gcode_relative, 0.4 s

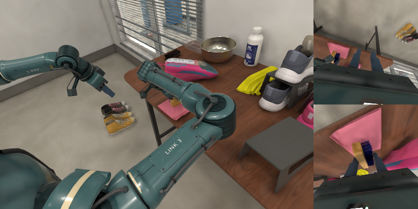R 584 -293 73, 41 -36 -84, 77 63 10, 44. L 508 -33 153, 31 -21 -93, 57 82 0, 29. Camera -18 -404 579, 71 25 -66, 19 -97 -16

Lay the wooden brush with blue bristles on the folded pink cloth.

T1 G91 G1 X-8.6 Y12.0 Z-7.9 A-0.6 B0.7 C0.8 S34.4
T2 G91 G1 X0.8 Y3.1 Z0.7
